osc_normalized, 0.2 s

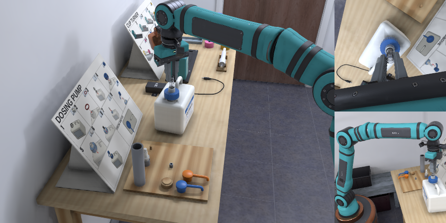R 792 -193 220, 0 0 -100, 51 86 0, 16. Camera 297 756 815, 39 -72 -57, -88 -47 -1

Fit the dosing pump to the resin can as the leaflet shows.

[0.001, 0.001, -0.008, 0.000, 0.000, 0.000, 0.74]
